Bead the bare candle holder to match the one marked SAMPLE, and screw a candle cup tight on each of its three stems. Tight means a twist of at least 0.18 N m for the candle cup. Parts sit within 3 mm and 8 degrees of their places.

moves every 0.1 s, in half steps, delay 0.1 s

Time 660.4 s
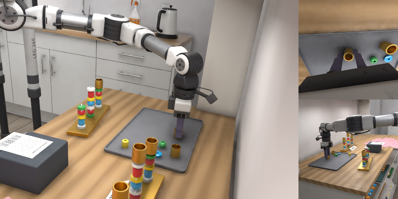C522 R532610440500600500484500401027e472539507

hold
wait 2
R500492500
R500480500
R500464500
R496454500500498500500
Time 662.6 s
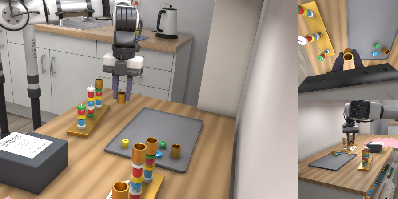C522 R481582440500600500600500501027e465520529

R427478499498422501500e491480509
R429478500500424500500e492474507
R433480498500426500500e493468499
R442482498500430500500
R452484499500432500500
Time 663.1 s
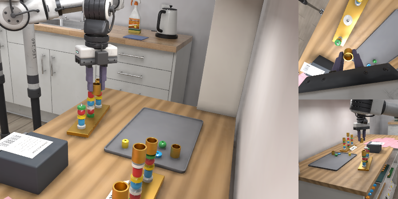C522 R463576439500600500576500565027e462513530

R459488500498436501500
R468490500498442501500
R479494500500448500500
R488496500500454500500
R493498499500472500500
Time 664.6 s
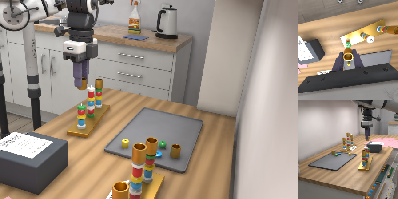C522 R455575439500600500529500596027e461506529

R497542499
R497546499
R497538499
R498526501
R500520500
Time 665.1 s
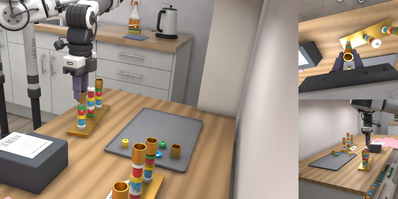C522 R454585439500600500529500596027e462510528

R500514500
R500508500
hold
hold
R500502500501542502500
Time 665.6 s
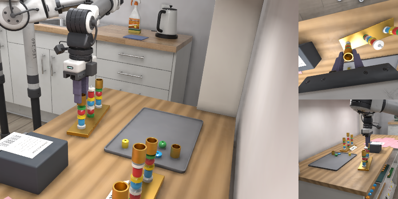C522 R454587440500600500529500596027e463511528

R500502500501584502500e505522504
R500502500501602502500
R500502500501604502500
R499502498501604502500
R499502498501604502500
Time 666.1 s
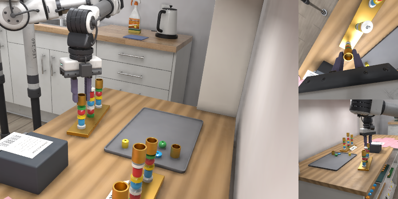C522 R454587440500600500592500539027e463516529

R499502498503604501500
R499502498503604501500
R499502498501604502500
R499502498501606502500e504522503
R499502498501606502500
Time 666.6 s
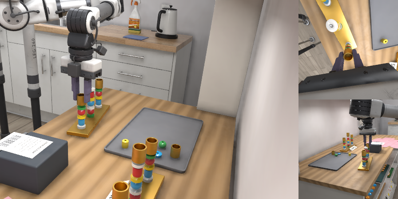C522 R455587440501600500585500447027e464520529

R499502498501604502500
R499502498501604502500
R497502499503604501500
R497502499503604501500
R497502499503604501500
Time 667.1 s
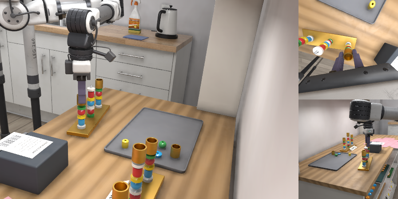C522 R455587440501600499505499400027e464523530

R497502499503604501500
R497502499503604501500
R497502499503604501500e503514494
R497502499504604500500
R497502499504606500500
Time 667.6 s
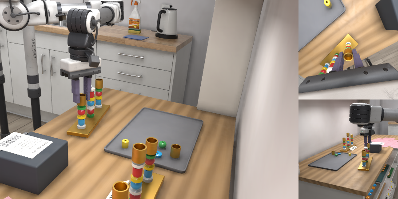C522 R455587439500600499421499438027e465526530

R497502499504598500514
R497502499502562499508
R498502501502524499500
R498502501502508499500
hold
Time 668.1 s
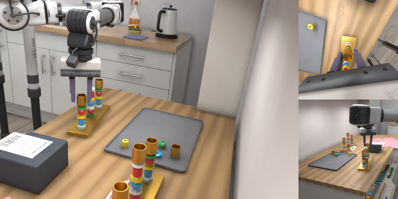C522 R454587439500600500402500482035e465527530

hold
R500500500500498500500
R500500500500486500500
R500500500500472500500
R500500500500464500500
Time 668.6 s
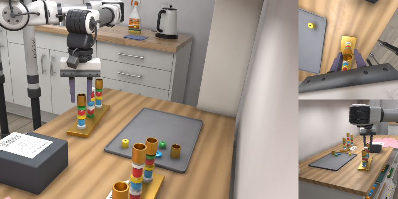C522 R454587439500600500404500472035e465527530

R500500500500462500500
R500500500500464500500e500502500
R500500500500460500500
R500500500500432500500
R500498500499404498500
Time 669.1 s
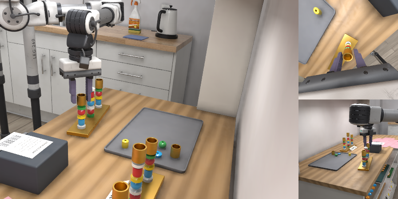C522 R454587439500600500425500433035e465526529

R500500500499392498500
R500500500500390500500
R500500500498390501500e499496503
R500500500499390498500
R500500500499388498500
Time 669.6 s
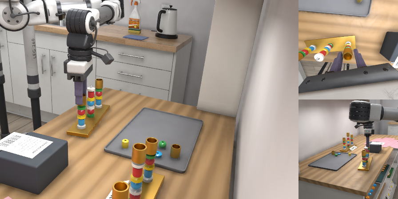C522 R454587439501600500518500402035e465523529

R500500500500388500500
R501500502498390501500
R500500500499390498500
R500500500499388498500
R500500500500390500500e499494503
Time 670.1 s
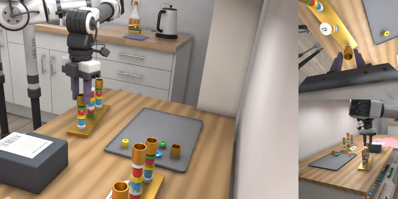C522 R454587439500600501594500465035e464519529

R500500500498390501500
R500500500499388498500
R498500501499388498500
R498500501499390498500
R500500500500390500500
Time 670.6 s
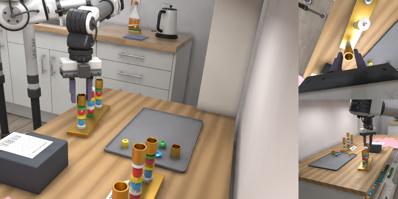C522 R454587439500600500578500563035e464515529

R502500499500390500500
R500500500499390498500
R500500500499388498500
R500500500498388501500e496486500
R500500500498390501500
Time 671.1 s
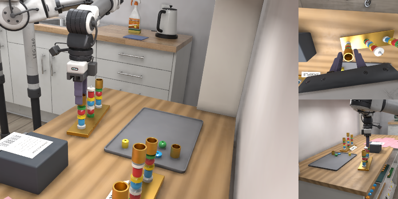C522 R454587439500600500485500599035e463510528

R501500502499390498500
R500500500499396498482
R500500500500432500500
R500500500501472502500
hold
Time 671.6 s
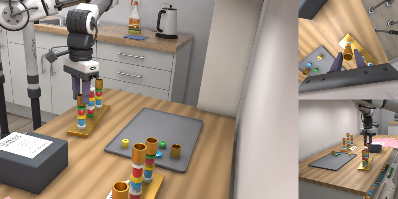C522 R454587439500600500423500564033e461506527

hold
hold
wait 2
R500500500500546500500
R500500500500592500500e506524506
R500500500500610500500
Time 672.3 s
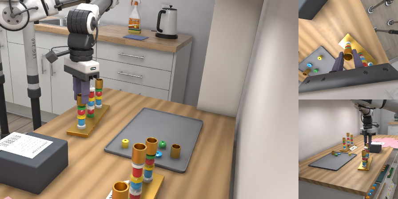C522 R454587439500600500440500580027e462508528

R500500500500610500500
R500500500500610500500
R500500500500610500500
R500500500500610500500e504524500
R499500498500612500500
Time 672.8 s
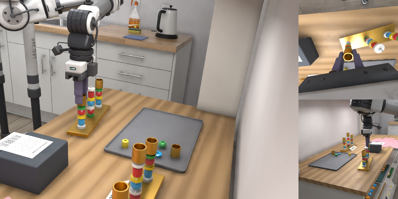C522 R454587440500600499538501593027e463514529

R499500498501612502500
R499500498503610501500
R499500498500610500500
R499500498500610500500
R499500498500612500500e504520498
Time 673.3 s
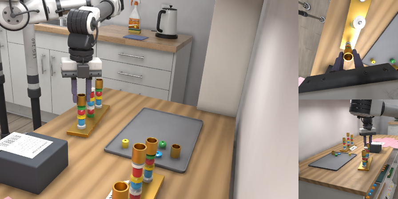C522 R455587440500600500599500515027e464518529

R499500498500612500500
R497500499501610502500
R497500499501610502500
R497500499501612502500
R497500499501612502500
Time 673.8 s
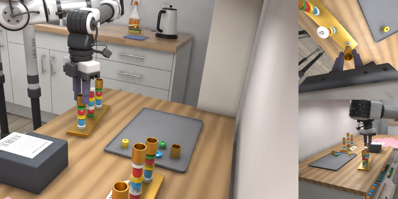C522 R455587440500600500564500423027e464522530

R497500499503610501500
R497500499503610501500e504514498
R497500499503612501500
R497500499503612501500
R497500499503610501500
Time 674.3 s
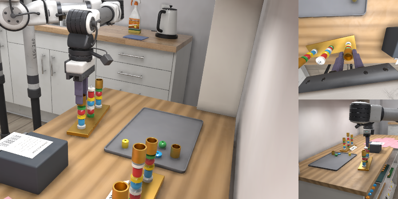C522 R455587439500600499466499406027e465525530

R497500499503610501500
R497500499503610501500
R497500499503604501514e504512498
R498500501502566499508
R498500501502526499500
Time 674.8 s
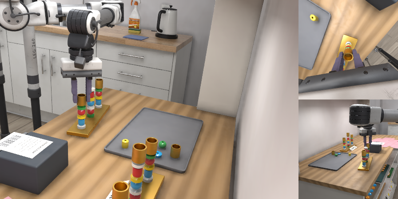C522 R455587439500600499403500475028e465528530

hold
hold
R500500500500502500500
R500500500500494500500
R500500500500454500500
